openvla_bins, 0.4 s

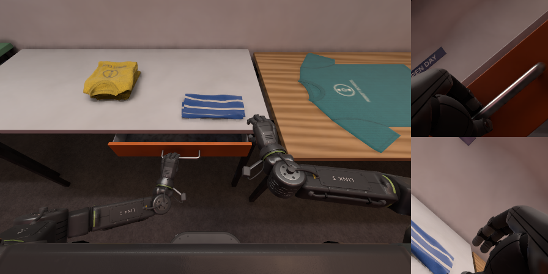R 149 -24 527, -8 -16 98, -8 -98 -16, 32, tips 13 17 104, 18 62 105, 4 62 105, -11 62 102, -24 63 92. L -118 86 691, 14 -36 92, -9 92 38, 0, tips 13 -35 103, 16 -43 104, 5 -38 103, -10 -39 100, -24 -44 92. Base. Head 0 54. Camera 1350, 0 -58 -82

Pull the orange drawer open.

128 128 128 128 128 128 102 128 128 128 128 128 128 128 128 128 128 128 128 128 128 128 128 150 113 128 128 128 0 127 128 128 128 128 128 128 128 128 128 128 128 128 128 128 128 128 128 128 128
